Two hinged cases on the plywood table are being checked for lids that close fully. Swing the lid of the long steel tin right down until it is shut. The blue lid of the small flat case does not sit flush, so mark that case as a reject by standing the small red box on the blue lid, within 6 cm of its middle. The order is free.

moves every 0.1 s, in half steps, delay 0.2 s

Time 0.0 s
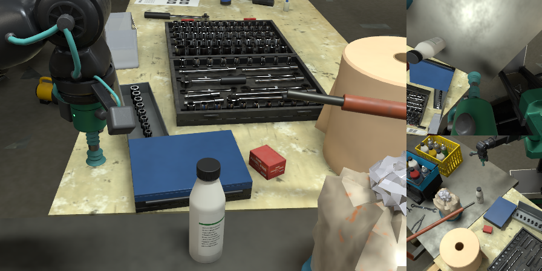C533 R469584361500600500434500425040e445543360

hold
R498504512502500494500
R493510532504500482500
R487518554506500474500
R481524574508500474500
R478530590508500474500
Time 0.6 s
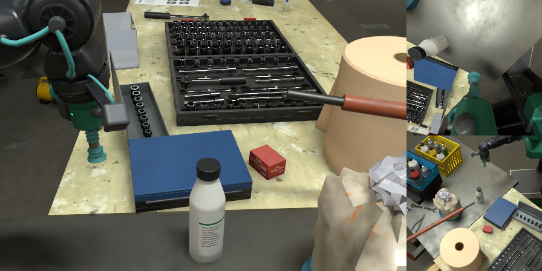C533 R468585366508600502435507425040e442544362

R478534600508500474500
R476536606509500472500
R476536604509500472500
R476534604508500474500
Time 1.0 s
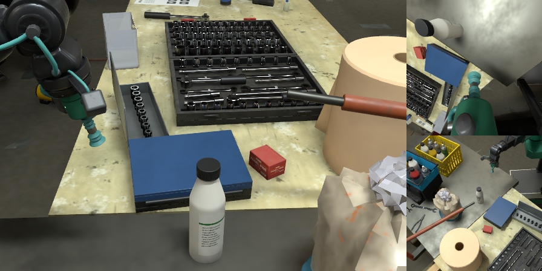C533 R463592385527596508438524425040e428551375

R474536608508500474500
R476536608509500472500
R476536606509500472500
R476536604508500474500
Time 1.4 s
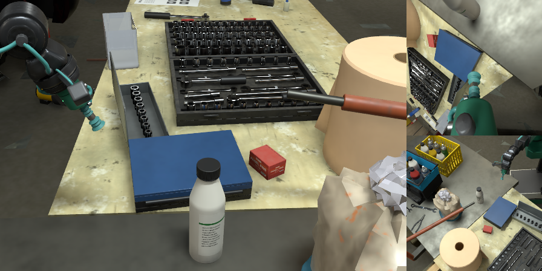C533 R459598405543589512443537427040e415561392

R476536608508498474500
R478534606508498474500
R476536606508500474500
R476536604508500474500
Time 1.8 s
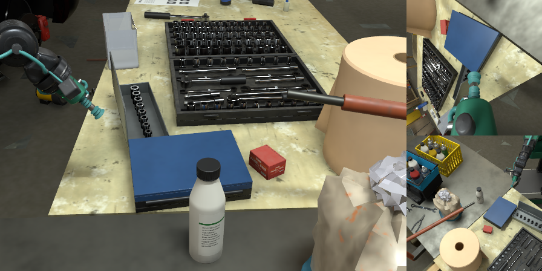C533 R453607431562577518453554430040e403572408

R478536606508500474500
R478536608509500472500
R480536606509498472500
R482532594508498474500
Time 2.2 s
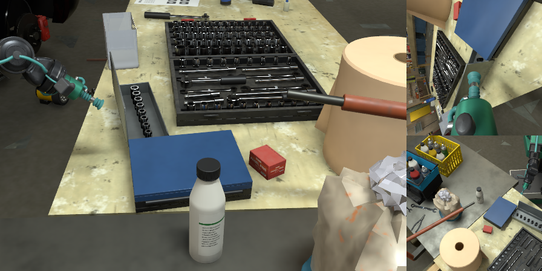C533 R448615454575562521465566434040e393584426

R486528584508500474500
R493520562508500474500
R497512540508500474500
R500506520506500480500
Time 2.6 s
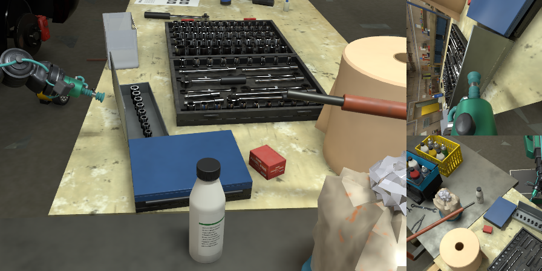C533 R445622473586545525479575437040e386597442

hold
hold
hold
hold
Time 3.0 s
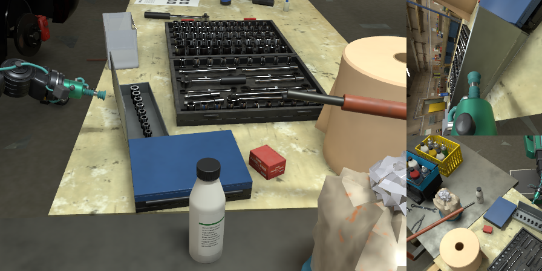C533 R445623477590534526488579440040e384604447

R504500500500500500460
R520502506
R534502513
R538506515
R532508511
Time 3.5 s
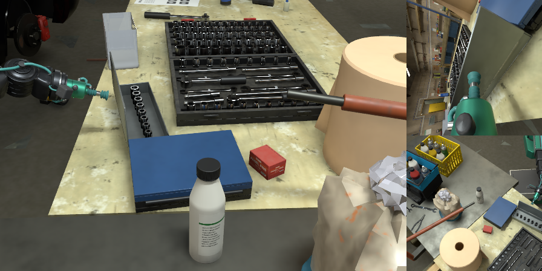C533 R448623478590534526488579440040e385604447

R528510507
R526510506
R526510508
R526510508498500502500
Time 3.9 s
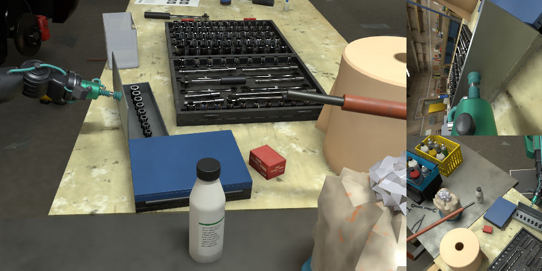C533 R454625480590534526488579440000e392605450

R526510506496500516500
R524510506491500530500
R524514506489500536500
R524516506489500538500
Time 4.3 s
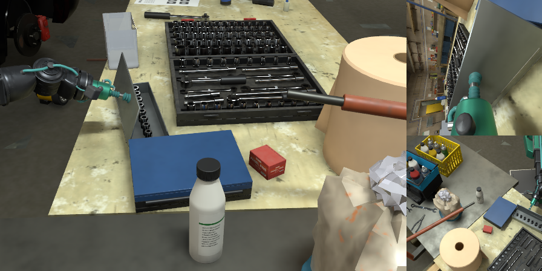C533 R459627481588541525482577438000e398605452

R522518506489500536500
R520518506489500536500
R518520504489500538500
R518522504489500538500
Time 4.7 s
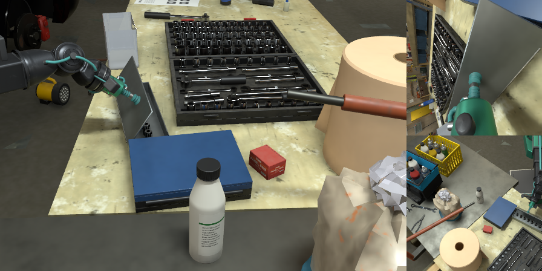C533 R464629483573565521463564433000e409598456

R516522504489500536500
R514524504489500536500
R512524502489500536500
R510526502489500536500
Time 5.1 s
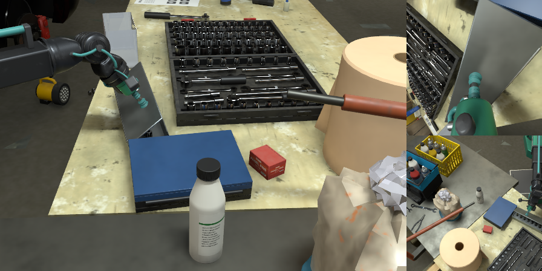C533 R468633484552584515448546428000e422592460

R510526502489502536500
R508528502489502536500
R506528500489500536500
R504526500489500536500
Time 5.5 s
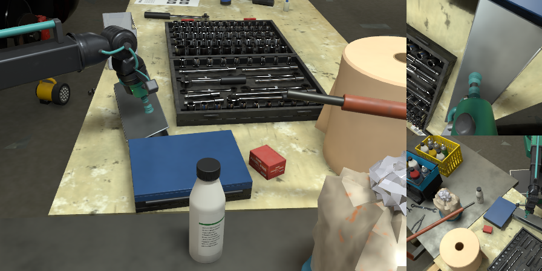C533 R470638485528596508438524426000e435591465

R502528500491500532500
R500528500494500524500
R498518500496500512500
hold
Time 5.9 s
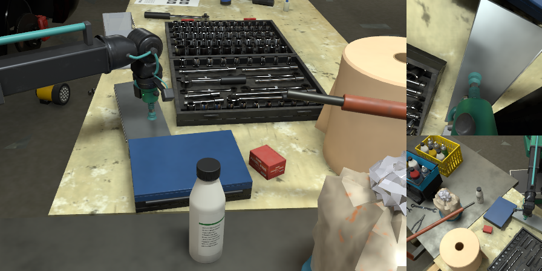C533 R471643485503600501434503425000e449594469

hold
R498506500500500498530
hold
hold
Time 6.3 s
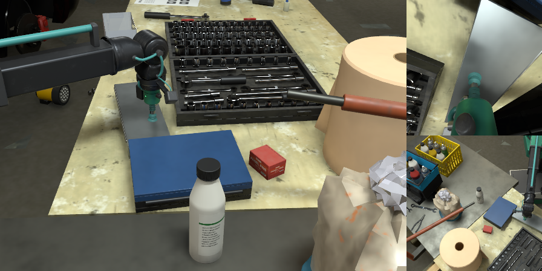C533 R472644485499600500434499425000e452595470

hold
R498504500
hold
R498500500
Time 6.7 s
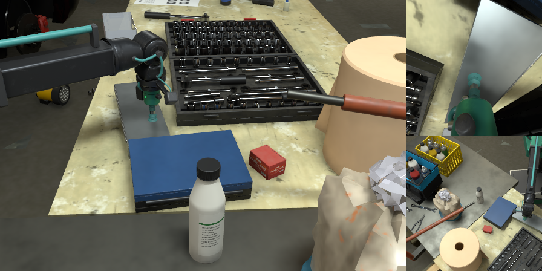C533 R471644485500600500434500425040e452595470

R500490498
R502474498
R510452494
R520434490
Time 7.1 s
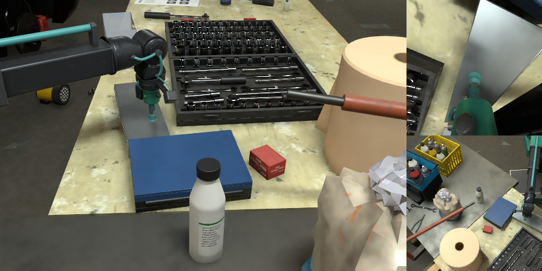C533 R471643485500600500434500425040e451595470

R540432479
R563438469
R581462459
R591482456
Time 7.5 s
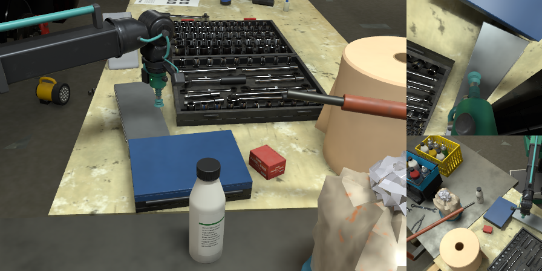C533 R478630481500600500434500425040e456584468

R593494452
R591498452
R593500452
R593500454
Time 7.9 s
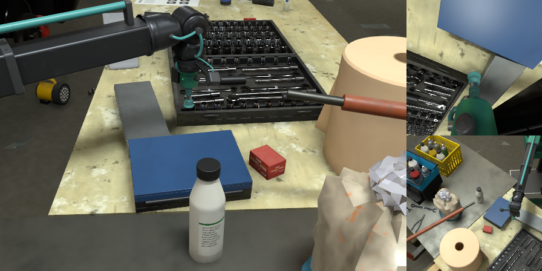C533 R497626472500600500434500425040e473579460

R591500454
R591502454
R591506454
R591510454
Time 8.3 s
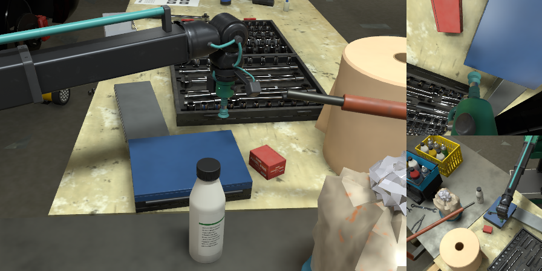C533 R517626462500600500434500425040e492579452

R579512459
R565514467
R542512479
R524508486
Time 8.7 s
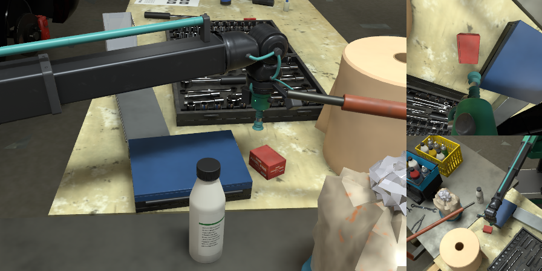C533 R535629453500600500434500425040e510581444

R510504494
hold
hold
R502522498
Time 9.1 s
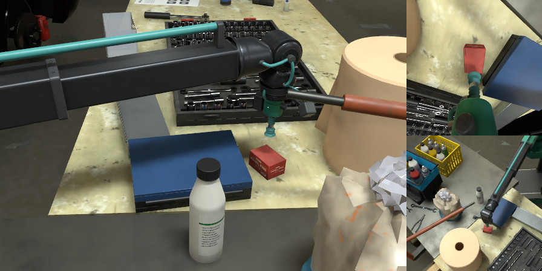C533 R540630450500600500434500425040e516583441

R504546496500500500460
R506560496
R504556498
R500544498
R500530498
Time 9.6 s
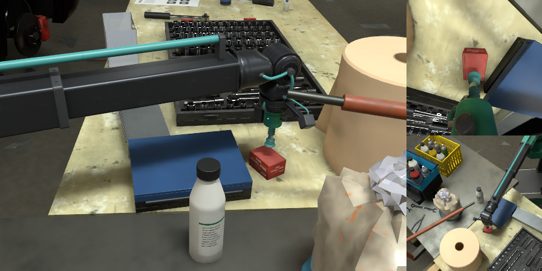C533 R540637450500600500434500425040e517590441

R500514500
R500510500
hold
hold
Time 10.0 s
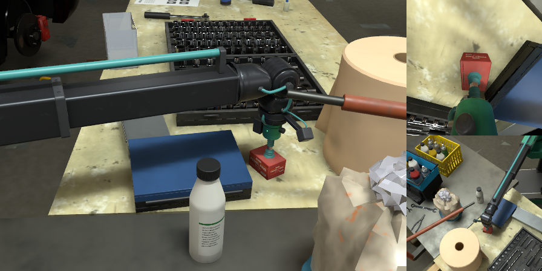C533 R540644450500600500434500425000e517596441

R500494500
R500476500
R500446500
R496424498
R482414496502500500500
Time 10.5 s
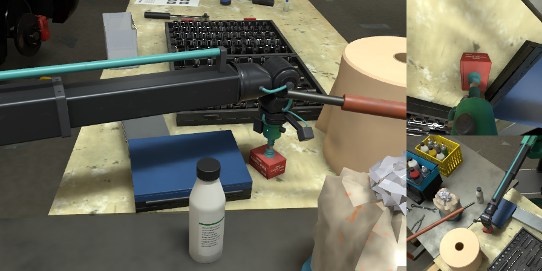C533 R541643450500600500434500425000e517594440

R462418489
R434444483502500502500
R414472478
R406494474504500500500
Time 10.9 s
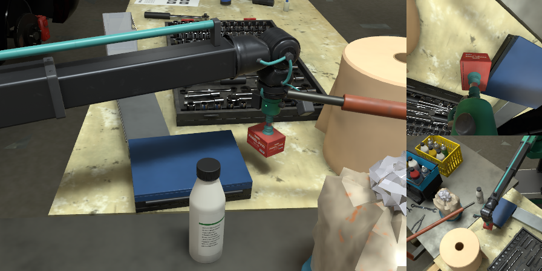C533 R537626449500600501434501425000e513579439

R404502474504500500500
R402504472
R404504474502500502500
R416504478504500502500
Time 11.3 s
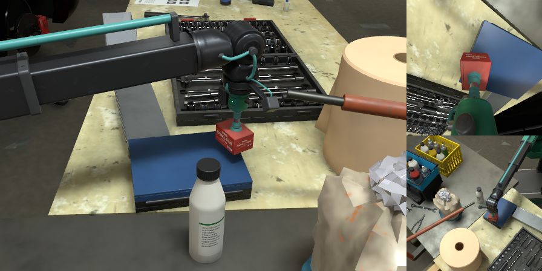C533 R518623443500600503434502425000e495577433

R432504483
R452502487502500500500
R470500491502500500500
R486498496
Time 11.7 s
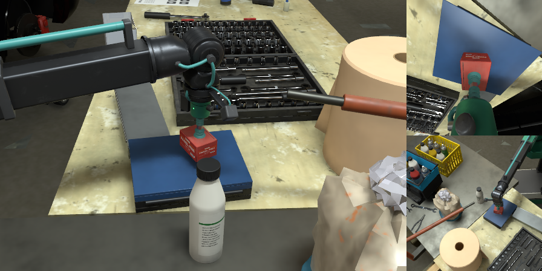C533 R500625439499600505434503425000e477578427

hold
hold
R498516502
R496530504
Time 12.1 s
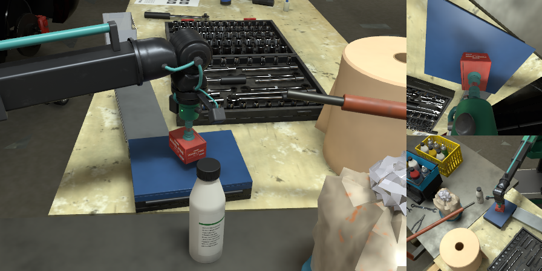C533 R496625438499600506434504425000e473578425

R498530504
R498518502
R498508500
hold
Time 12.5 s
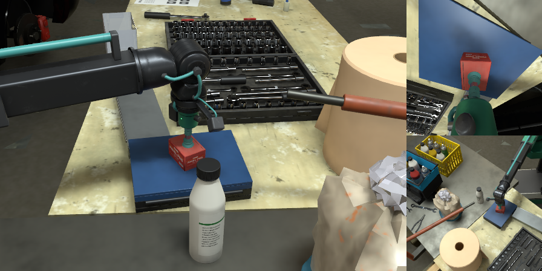C533 R495630438499600506434504425000e473583426

hold
R500506500500500500530
hold
hold
hold
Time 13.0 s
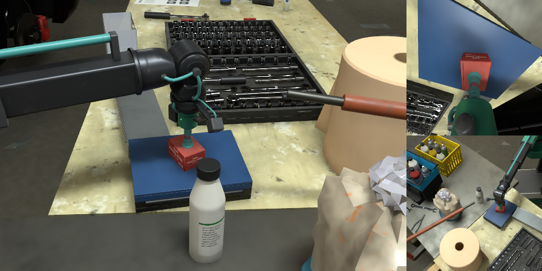C533 R495630438499600506434504425000e472583426

hold
R500502500
R500496500
R500484500
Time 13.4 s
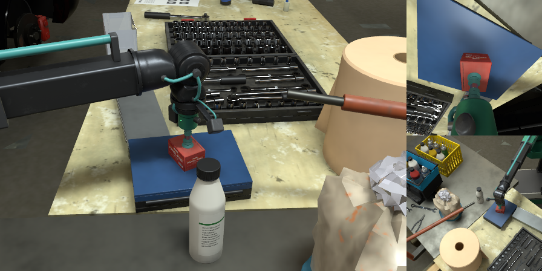C533 R495631438499600506434504425040e472583426

R500464500
R500442500
R500422500
R498412500
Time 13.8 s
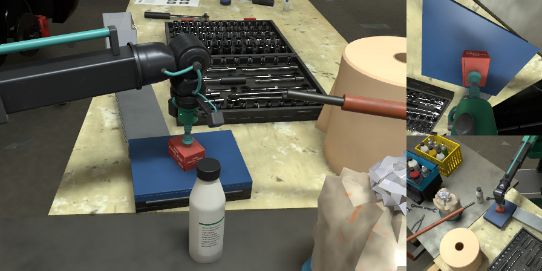C533 R495626438499600506434504425040e472580426

R500418500
R500440500
R500468500
hold
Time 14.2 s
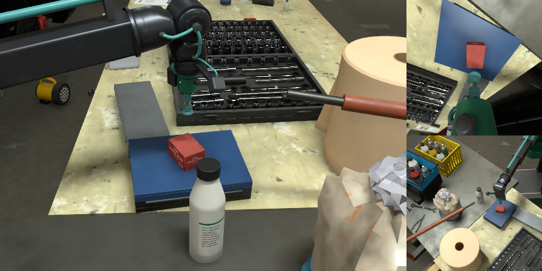C533 R495609438499600506434504425040e472565426

hold
hold
hold
hold
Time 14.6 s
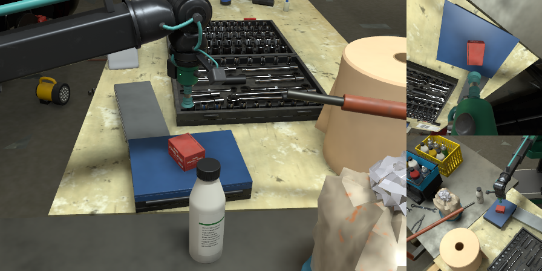C533 R495606438499600506434504425040e473562426

hold
hold
hold
hold
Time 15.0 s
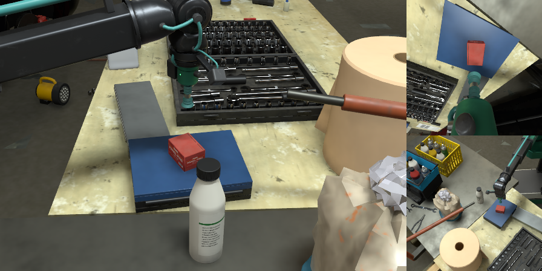C533 R495606438499600506434504425040e473562426

hold
hold
hold
hold
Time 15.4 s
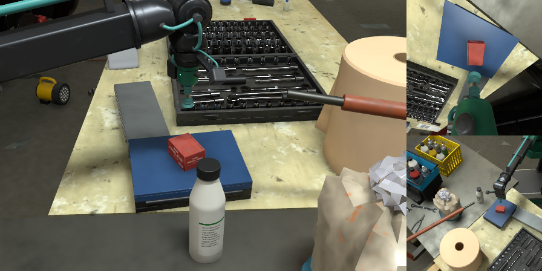C533 R495606438499600506434504425040e473562426

done
